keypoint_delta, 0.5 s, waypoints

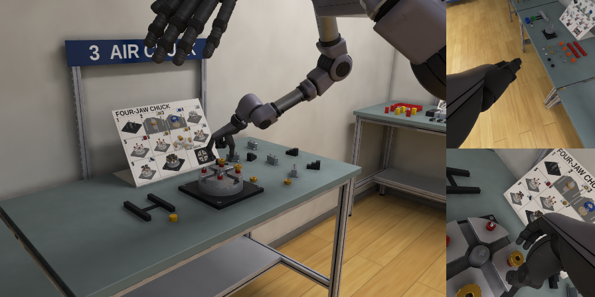R -3 452 1329, 0 100 0, -95 1 32, 50, tips 15 15 125, 23 79 125, 5 79 125, -11 40 66, -27 37 59. L -19 7 561, -6 87 50, 64 -35 69, 29, tips 55 -104 74, 30 -143 97, 5 -154 102, -20 -144 98, -44 -120 89. Base. Camera 1410, 0 30 95, 100 -1 0

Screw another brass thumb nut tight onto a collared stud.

R540489522499501528502501470t500500500i500500500m500500500r500500500l500500500 L500500500497502498503499504t500500500i500500501m500500500r500500500l499498497
